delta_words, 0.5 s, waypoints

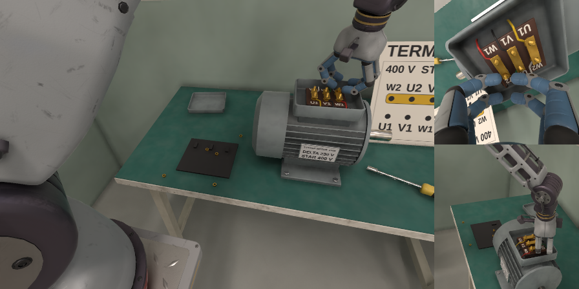R 290 305 518, 0 99 15, -75 -10 65, 13, tips 18 -15 131, 18 15 130, -18 14 130, -18 -14 131. Base. Camera 535, -5 68 73, 100 7 0

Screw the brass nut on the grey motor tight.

R left 16 up 1 away 4 tipaway 1 ccw 52 tipleft 3t500500500i500500501m500500500r500500500 B500500500
